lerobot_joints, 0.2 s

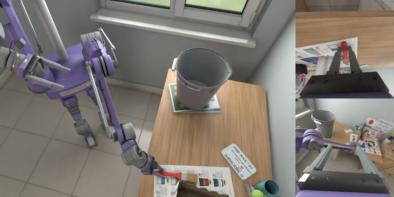R joints 10 -29 73 63 64 85, 349 -47 1233, 51 72 -48, 85 -50 14, 80. L joints -9 61 107 -33 66 68, 729 163 766, 36 43 -83, -76 65 0, 21. Torso joints 279. Camera 909 -32 1817, -47 29 -83, 52 86 1
{"right_j1.pos": 10.1, "right_j2.pos": -29.5, "right_j3.pos": 72.8, "right_j4.pos": 63.5, "right_j5.pos": 64.2, "right_j6.pos": 85.5, "right_grip.pos": 100, "left_j1.pos": -9.4, "left_j2.pos": 61.3, "left_j3.pos": 107.2, "left_j4.pos": -33.1, "left_j5.pos": 66.3, "left_j6.pos": 68.3, "left_grip.pos": 27, "t1.pos": 278.7}

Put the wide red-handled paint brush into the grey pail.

{"right_j1.pos": 10.1, "right_j2.pos": -29.6, "right_j3.pos": 72.7, "right_j4.pos": 63.5, "right_j5.pos": 64.2, "right_j6.pos": 85.4, "right_grip.pos": 100, "left_j1.pos": -9.4, "left_j2.pos": 59.8, "left_j3.pos": 106.0, "left_j4.pos": -33.1, "left_j5.pos": 66.3, "left_j6.pos": 68.2, "left_grip.pos": 14, "t1.pos": 278.7}
